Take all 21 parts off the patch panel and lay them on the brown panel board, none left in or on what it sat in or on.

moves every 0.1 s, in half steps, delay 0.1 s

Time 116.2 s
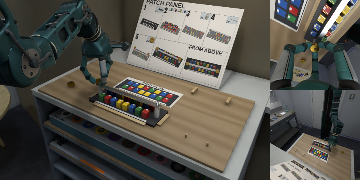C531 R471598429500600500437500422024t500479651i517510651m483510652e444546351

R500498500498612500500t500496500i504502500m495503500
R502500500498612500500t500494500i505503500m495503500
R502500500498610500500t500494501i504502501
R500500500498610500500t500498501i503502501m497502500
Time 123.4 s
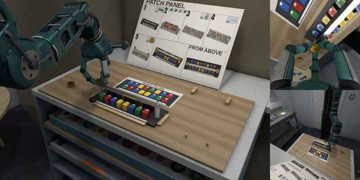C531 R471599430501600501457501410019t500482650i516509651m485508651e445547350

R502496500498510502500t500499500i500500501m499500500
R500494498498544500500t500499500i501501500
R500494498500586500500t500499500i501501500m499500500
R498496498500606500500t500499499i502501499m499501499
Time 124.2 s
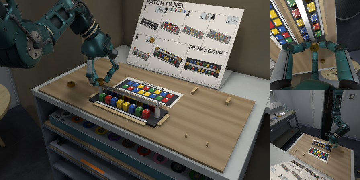C531 R471598429499600501400499494030t500476650i520512651m481511651e443542361

R500500502498610500500t500499501i502501501m497502501
R500498500500610500500t500498502
R500498500500604500500i503502501m497502501
R500498500498568500500t500498501m498501501
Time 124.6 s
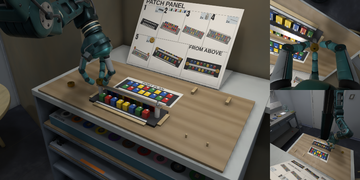C531 R471598429500600501427499569034t500474652i522512652m478513652e446532375

R502498500498526500500
hold
hold
R500504500t500502500i499499500m502499500
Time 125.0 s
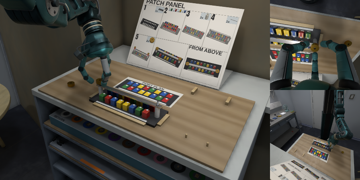C531 R471598429500600500443500582037t500473652i523513652m477513652e448527380

R500508500t500505500i497498500m504498500
hold
Rt500505500i496498500m504498500
Rt500504500i496498500m504498500
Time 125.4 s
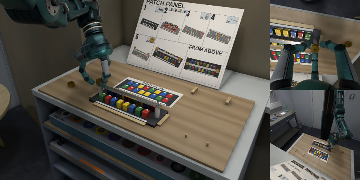C531 R471599429500600500443500582030t500477652i521512652m480512652e448526381

R500500500500492500500
R500500500500454500500t500502499i497498499m504498498
R500500500500412500500t500508496i490494495m511494494
R500500498500392500500t500511495i487493493m514492493
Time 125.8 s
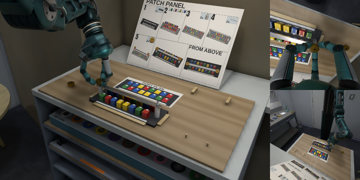C531 R471599429500600500425500567023t500480652i517510652m483510652e447528379

R498500498502390500500t500512494i487492492m514492492
R498498498502388500500t500514493i484491491m518490490
R498498498502388500500t500516492i482490489m520488488
R500498500502388500500t500519490i479488487m523486485
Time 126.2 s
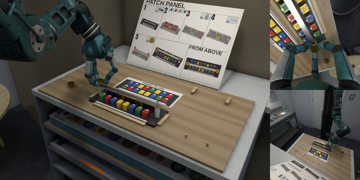C531 R471599429499600500400499490020t500482651i515509651m484509651e443540364

R498498500502388500500
R498498498502390500500t500518491
R498498498502398500500i480489488m522487486
R498498500502434500500
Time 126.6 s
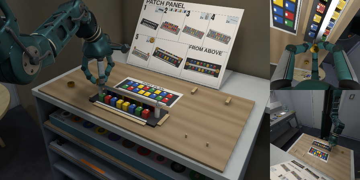C531 R471599429500600500439500421020t500482651i515509650m484509651e444546352

hold
Rt500517492i481489489m521487487
R498498500500500502500
Rt500516492i482490489m520487487
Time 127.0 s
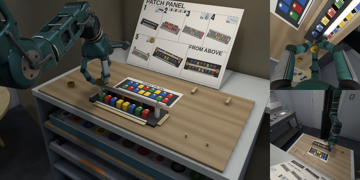C531 R471599429500600500456500410020t500482651i515509651m484509651e445547350

Rt500515492m519488488
Rt500512494i486492492m515490491
R498496498500502500500t500505498i495497497m506496497
R498496498500508500500t500499500i501500500m499500500
R498494498500538500500t500499500
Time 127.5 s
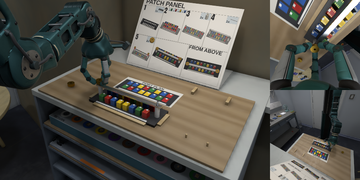C531 R471599429500600500455500411021t500481652i516509651m483510652e445547350

R498494498500574500500t500499500i501501500m499501500
R498496498498592500500t500499500i501501500m498501500
R500498500498594500500t500495500i504502500m496502500
R502500502500594500500t500494499i505503500m495503500
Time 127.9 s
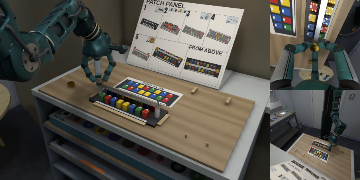C531 R471598429499600500416500446026t500478653i518510651m481511652e443545354

R500500502500594500500t500495500i504503501
R500498500500594500500t500498500i503502501
R500498500498594500500m499501501
R500500502498594500500
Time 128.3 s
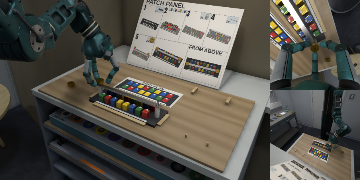C531 R471598429500600501401499514037t500473652i523513652m477513652e443540364

R500500502498590500500
R500498500500560500500
hold
hold
